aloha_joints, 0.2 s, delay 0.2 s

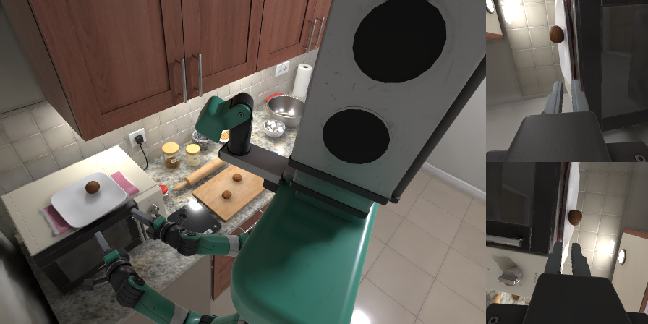R joints -38 28 80 -60 -50 -33, 557 33 314, 98 -7 -17, 17 -1 99, 12. L joints 7 19 93 42 -42 -129, 584 163 314, 93 -33 -17, -16 6 -98, 12. Torso joints 565. Base. Camera 4 403 1140, 30 -67 -68, -87 -48 8
[0.123, 0.338, 1.631, 0.727, -0.734, -2.243, 0.15, -0.664, 0.482, 1.390, -1.046, -0.865, -0.574, 0.16, 0.565, 0.000, 0.000, 0.000]

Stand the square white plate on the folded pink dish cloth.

done
